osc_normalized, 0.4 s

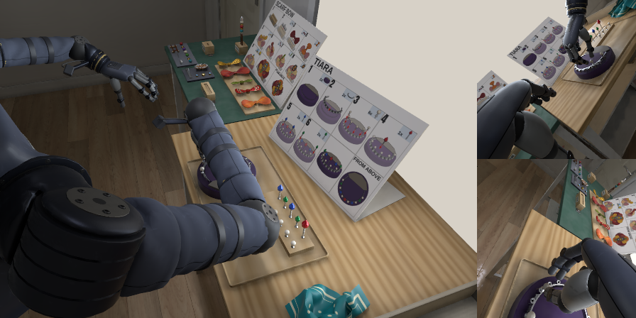R 551 94 87, 3 -4 -100, 70 71 0, 17, tips 15 31 124, 24 63 125, 6 63 125, -10 40 66, -22 40 59. L 547 365 145, 15 -31 -94, -41 84 -35, 96, tips 15 12 123, 21 -106 124, 4 -106 125, -13 -107 122, -28 -104 102. Base. Camera 7 -477 738, 59 47 -66, 63 -78 1

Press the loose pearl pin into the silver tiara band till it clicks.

[0.020, 0.017, 0.002, 0.000, 0.000, 0.000, 0.66, -0.001, 0.011, 0.003, 0.000, 0.000, 0.000, 0.000, 0.000, 0.000, 0.000, 0.000, 0.000, 0.006, -0.003, 0.007, 0.000, 0.000, 0.000, 0.000, 0.000, 0.000, -1.00, 0.000, 0.000, 0.000, 0.000, 0.000, 0.000, 0.000, 0.000, 0.000, 0.000, 0.000, 0.000, 0.000, 0.000, 0.000, 0.000, 0.000, 0.000]
